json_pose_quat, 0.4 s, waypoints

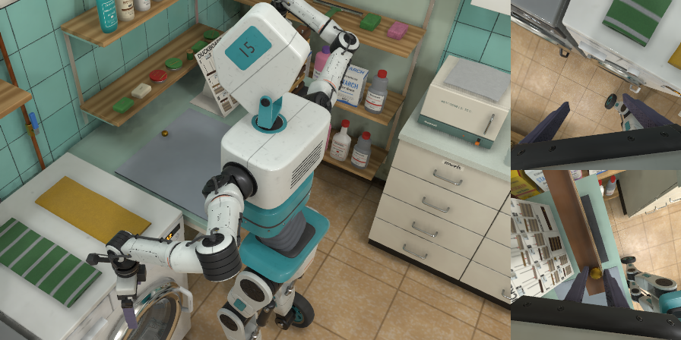R 384 -522 1139, 0 0 -100, -92 38 0, 35. L 150 517 947, 0 0 -100, 64 -77 -1, 128. Base. Camera -519 990 2254, 38 -60 -71, -82 -57 5
{"right": {"position": [0.384, -0.522, 1.139], "rotation": [0.000, 0.555, -0.832, -0.002], "gripper": 0.035}, "left": {"position": [0.150, 0.517, 0.947], "rotation": [0.003, -0.939, -0.343, 0.001], "gripper": 0.128}, "base": [0.000, 0.000, 0.000]}

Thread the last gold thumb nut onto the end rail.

{"right": {"position": [0.384, -0.523, 1.139], "rotation": [-0.001, 0.860, -0.510, -0.001]}, "left": {"position": [0.149, 0.517, 0.947]}}
